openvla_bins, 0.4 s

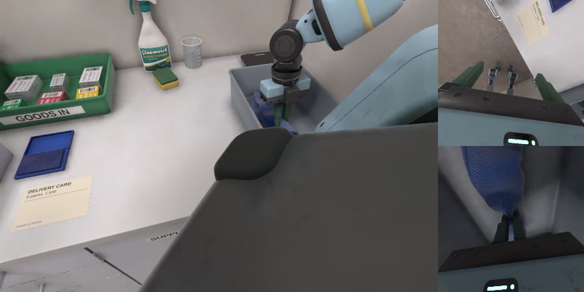R 173 -71 603, 11 74 67, 96 -25 12, 11. L -305 38 200, 0 66 75, 50 -65 57, 110. Camera 448, 0 -66 -75

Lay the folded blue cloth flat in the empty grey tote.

130 145 128 128 128 128 14 128 128 128 128 128 128 255
